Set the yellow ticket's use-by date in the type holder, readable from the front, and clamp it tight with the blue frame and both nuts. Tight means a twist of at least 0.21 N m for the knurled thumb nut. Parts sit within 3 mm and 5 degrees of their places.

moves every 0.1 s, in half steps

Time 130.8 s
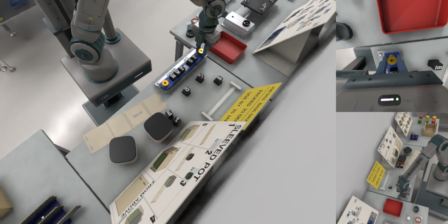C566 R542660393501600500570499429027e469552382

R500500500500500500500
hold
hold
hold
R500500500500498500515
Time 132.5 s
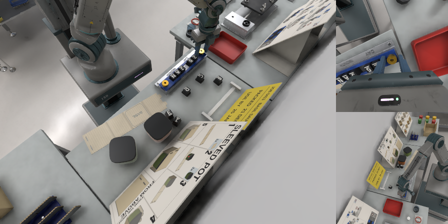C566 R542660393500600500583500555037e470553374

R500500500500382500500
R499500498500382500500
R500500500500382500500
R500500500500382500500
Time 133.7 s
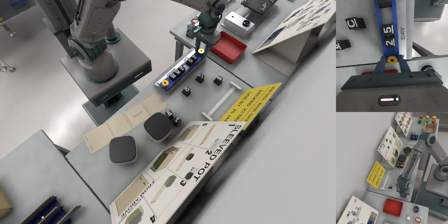C566 R542660393500600500430500571037e473558358

hold
hold
hold
hold
R502500499500520500500
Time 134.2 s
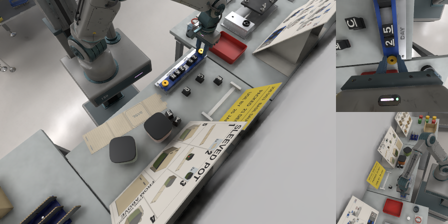C566 R541660394500600500429500571027e473558358

R502500499500550500500
R502500499500570500500
R500500500500576500500
R500500500500576500500
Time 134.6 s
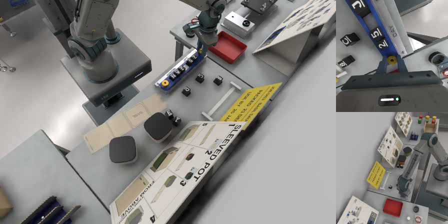C566 R541660393500600500467500594027e472556363

R500500500500576500500
R500500500500576500500
R500500500500576500500e499496517
R500500500500576500500
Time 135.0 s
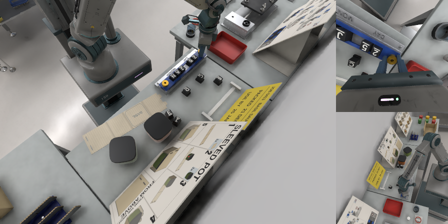C566 R541660393500600500522500598027e471554368

R500500500500576500500
R500500500500574500500
R500500500500574500500
R500500500500576500500
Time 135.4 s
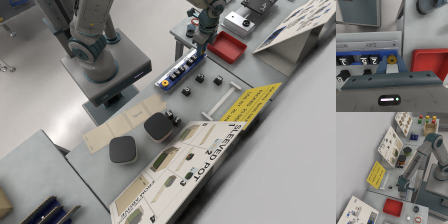C566 R541660393500600500570500571027e470553372

R500500500500576500500
R500500500501576502500
R500500500501576502500
R500500500500564500500
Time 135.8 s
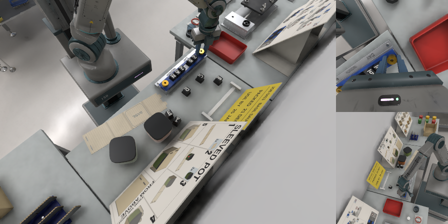C566 R541660393500600500597500523027e470552376

R500500500500544500500
R500500500500530500500
R500500500500524500500
R500500500500526500500
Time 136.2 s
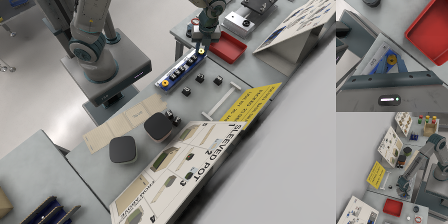C566 R541660393500600500600500498026e470552378

R500500500500526500500
R500500500500496500500
hold
hold
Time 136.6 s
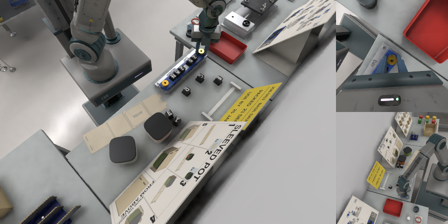C566 R541660393500600500600500494026e469552378

hold
hold
R500500500500520500500
R500500500500540500500
R500500500500534500500
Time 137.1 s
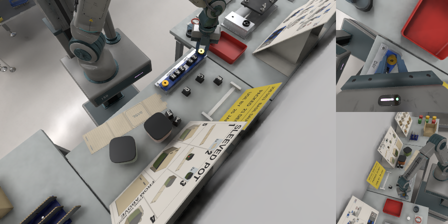C566 R541660393500600500598500481026e469552379

hold
hold
R500500500500504500515
R500500500500504500511
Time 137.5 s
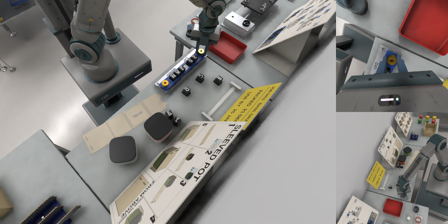C566 R542660393500600500597500475038e469552379

R500500500500502500500
hold
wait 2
R499494498
R499486498
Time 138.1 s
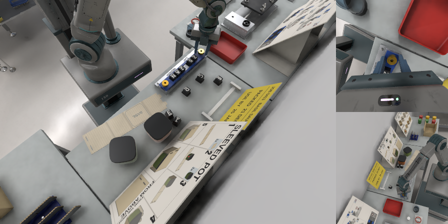C566 R542660393500600500597500474037e469552380

R496478498500498500500
R490474492500492500500
R477478477500480500500
R461488458500468500500
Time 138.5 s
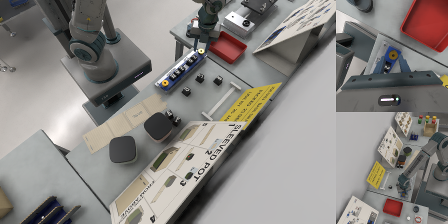C566 R539655391500600500598500481037e465550379

R443496439500454500500
R429498424500442500500
R422498416498436501500
R419500415498434501500
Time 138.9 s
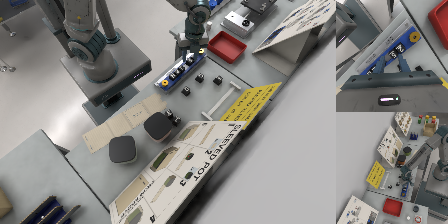C566 R525654376500600500598500521037e452545376

R419500415500434500500
R419500415500434500500
R428500422498438501500
R436500431498444501500
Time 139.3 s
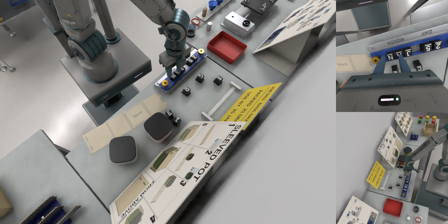C566 R508654358501600500577499563037e440542376

R451502450499458503500
R469506467499474503500
R486516485498488501500
R496526493
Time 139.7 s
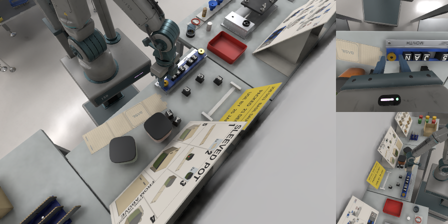C566 R501656351500600500562500579037e437541377

R499524498
R500514500500500500500
hold
R500502500
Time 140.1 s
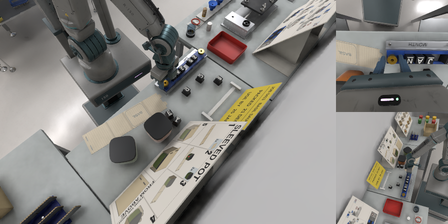C566 R500659350500600499561500579037e439542375

hold
hold
R500500500500500500478
hold
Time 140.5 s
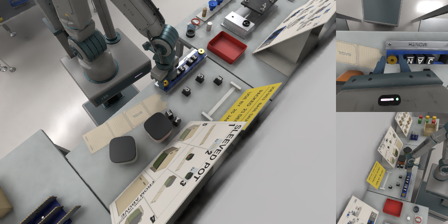C566 R500659350500600499562500579035e439542375

hold
hold
R500500500500504500500
R500500500500530500500
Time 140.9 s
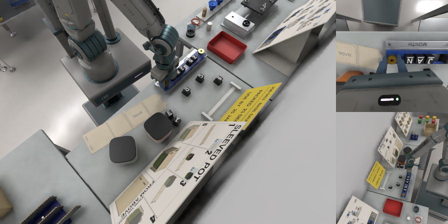C566 R501659350500600500564500577026e439542375

R500500500500560500500
R500498500500574500500
R500498500500572500500
R500498500500556500500
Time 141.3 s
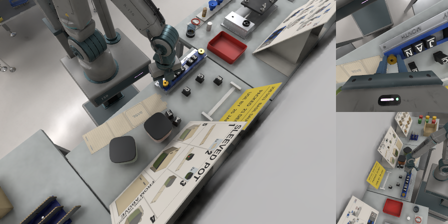C566 R501659350500600500593500536026e439542375

R500498500500538500500
R500498500500528500500
R500498500500526500500
R500498500500526500500
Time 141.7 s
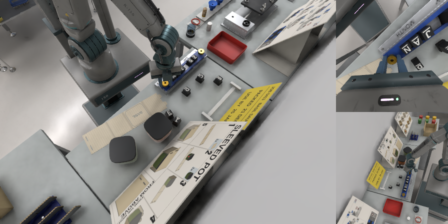C566 R501659350500600500598500518026e439542375

R500498500500526500500
R500498500500526500500
R500498500500526500500
R500498500500526500500
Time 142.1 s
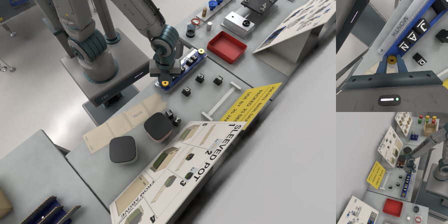C566 R501659350500600500600500498026e439542375

R500498500500526500500
R500498500500526500500
R500498500500526500500
R500498500500526500500
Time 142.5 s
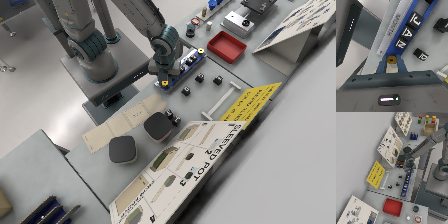C566 R501660350500600500598500480026e439542375

R500498500499526498500
R500498500499526498500
R500498500500526500500
R500498500500528500500
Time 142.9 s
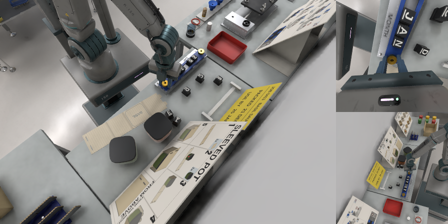C566 R501659350500600500593500464026e439542376

R500498500500528500500
R500498500500526500500
R500498500500526500500
R500500500500498500500
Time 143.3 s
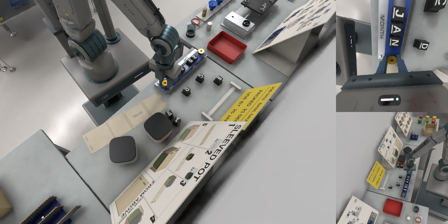C566 R501659350500600500585500448026e439542376

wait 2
R500500500500498500500
hold
R500500500500500500500
R500500500500516500500
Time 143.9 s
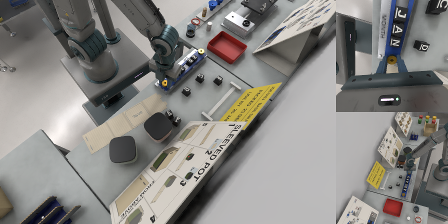C566 R501659350500600500587500452026e439542376

R500500500500538500500
R500500500500538500500
hold
hold
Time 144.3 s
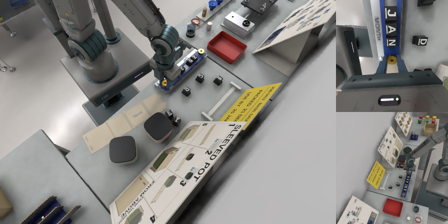C566 R501660351500600500577500436026e440542376

R500500500500504500515
R500500500500502500511
hold
hold
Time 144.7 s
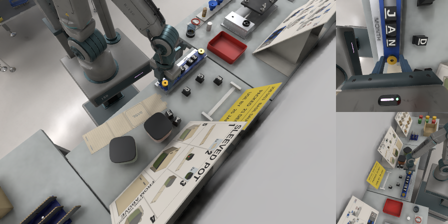C566 R501660351500600500576500435041e440542376

hold
hold
hold
hold
R499496498
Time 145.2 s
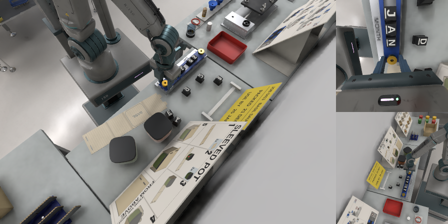C566 R501660351500600500576500435037e440542376

R499490498
R500478500499500498500
R500466500498500497500
R498456501496500489500
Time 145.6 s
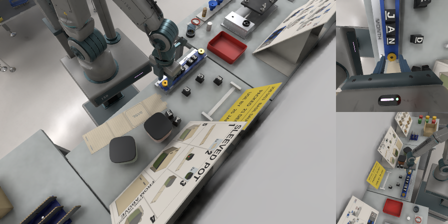C566 R501654350502600498576497435037e436541378

R498450501492500479500
R498446501488500468500
R500446500484500461500
R500446500483500456500
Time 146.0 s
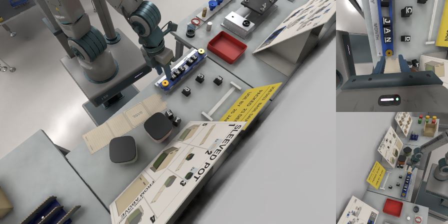C566 R501642350527596489572472437037e419541389

R500448500483500456500
R500452500485500463500
R500460500488500468500
R500474500492500479500
